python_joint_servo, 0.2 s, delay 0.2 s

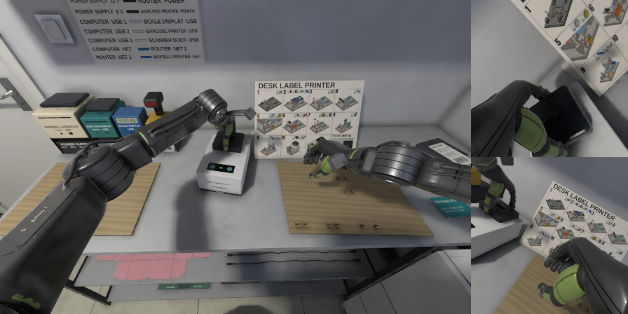R joints 92 72 -100 125 45 -43 72, 490 -220 972, 22 26 -94, 96 9 25, 30, tips 15 25 124, 21 69 126, 4 70 125, -12 70 121, -27 72 109. L joints 77 10 -72 59 50 -66 39, 668 23 935, 0 -2 -100, -98 19 -1, 87, tips 15 4 124, 24 -100 126, 6 -97 125, -10 -43 56, -22 -42 51. Torso joints 407. Base. Head 0 43. Camera 104 -1 1381, 73 0 -69, 0 -100 0
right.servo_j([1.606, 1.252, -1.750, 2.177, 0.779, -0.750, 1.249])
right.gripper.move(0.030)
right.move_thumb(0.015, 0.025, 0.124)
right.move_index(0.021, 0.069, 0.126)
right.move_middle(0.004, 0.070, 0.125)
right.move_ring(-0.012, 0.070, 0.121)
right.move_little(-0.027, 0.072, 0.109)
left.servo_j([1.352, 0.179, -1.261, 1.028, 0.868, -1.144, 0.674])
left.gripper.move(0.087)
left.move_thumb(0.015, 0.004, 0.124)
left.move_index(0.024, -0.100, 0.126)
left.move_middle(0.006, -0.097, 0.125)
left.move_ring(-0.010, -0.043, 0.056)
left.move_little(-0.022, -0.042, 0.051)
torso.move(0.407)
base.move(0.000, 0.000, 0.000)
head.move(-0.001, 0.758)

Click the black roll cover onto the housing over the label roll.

right.servo_j([1.606, 1.252, -1.750, 2.177, 0.780, -0.749, 1.247])
right.move_thumb(0.015, 0.024, 0.124)
right.move_index(0.021, 0.069, 0.125)
right.move_middle(0.004, 0.069, 0.125)
left.servo_j([1.354, 0.178, -1.257, 1.027, 0.873, -1.154, 0.670])
left.gripper.move(0.073)
left.move_thumb(0.017, -0.035, 0.123)
left.move_index(0.023, -0.084, 0.129)
left.move_middle(0.006, -0.077, 0.124)
left.move_ring(-0.010, -0.044, 0.056)
left.move_little(-0.021, -0.042, 0.051)
head.move(-0.002, 0.758)
